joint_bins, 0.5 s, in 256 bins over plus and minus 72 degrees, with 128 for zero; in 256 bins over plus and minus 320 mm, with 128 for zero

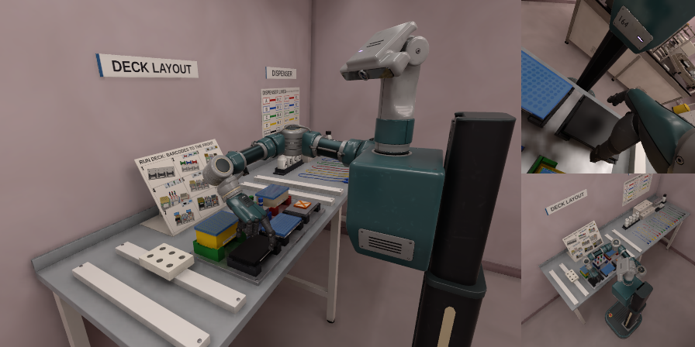R joints 97 11 -99 91 133 -90 -103, 371 86 77, -1 1 -100, -100 0 1, 96, tips 15 -10 123, 24 104 125, 6 106 126, -10 40 60, -22 40 56. Torso joints 593. Base. Camera -23 642 489, 52 -80 -30, -84 -54 -4

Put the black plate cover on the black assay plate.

141 137 138 144 141 124 141 255 128 128 128 128 128 128 128 128 128 128 128 130 128 128 128 128 128 128 128
